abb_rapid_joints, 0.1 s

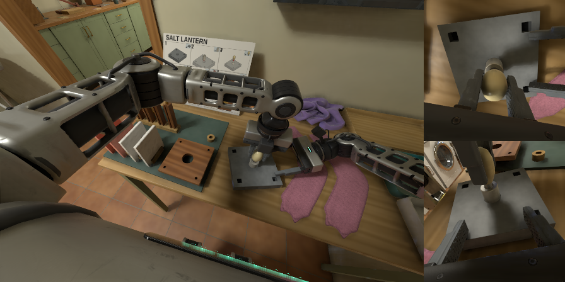R joints 55 49 -82 79 -36 69 -106, 402 -131 44, -27 88 -39, 96 29 0, 80. L joints 82 4 -93 90 82 -87 83, 381 -64 88, 1 0 -100, -6 -100 0, 32. Torso joints 463. Base. Head 14 52. Camera 112 18 469, 60 15 -79, 24 -97 0
T_ROB_R: MoveAbsJ [55.2,49.4,-81.7,78.8,-36.4,68.8,-105.8], vmax, fine, tool0;
T_ROB_R: g_MoveTo 80.0;
T_ROB_L: MoveAbsJ [82.0,4.0,-92.6,90.4,81.7,-86.7,83.2], vmax, fine, tool0;
T_ROB_L: g_MoveTo 32.1;
Set_torso [463.2];
Set_base [0.0,0.0,0.0];
Set_head [14.1,51.9];

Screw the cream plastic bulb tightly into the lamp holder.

T_ROB_R: MoveAbsJ [55.1,49.4,-81.9,78.6,-37.0,68.5,-105.9], vmax, fine, tool0;
T_ROB_L: MoveAbsJ [82.1,3.8,-93.0,90.2,81.9,-86.5,68.0], vmax, fine, tool0;
T_ROB_L: g_MoveTo 30.3;
Set_base [-0.1,0.1,0.0];
